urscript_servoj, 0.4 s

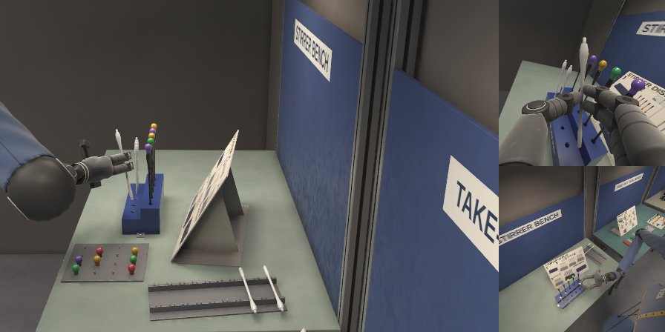R joints 48 53 -108 128 42 -19 111, 603 -23 212, 72 68 -15, 69 -66 31, 0, tips 0 -12 176, 15 10 178, -15 11 177. Torso joints 912. Base. Camera 268 -1819 866, 36 87 -34, 93 -37 3
servoj([0.8383, 0.9315, -1.8878, 2.2344, 0.7409, -0.3357, 1.9368])
rq_move(255)
set_thumb([0.000, -0.012, 0.176])
set_index([0.015, 0.010, 0.178])
set_middle([-0.015, 0.011, 0.177])
set_torso([0.912])
set_base([0.000, 0.000, 0.0000])

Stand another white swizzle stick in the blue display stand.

servoj([0.7732, 0.7429, -1.8243, 2.0559, 0.8295, -0.2530, 2.2226])
set_thumb([0.000, 0.003, 0.169])
set_index([0.015, -0.003, 0.172])
set_middle([-0.015, -0.001, 0.172])
set_torso([0.910])
set_base([0.000, 0.000, 0.0001])
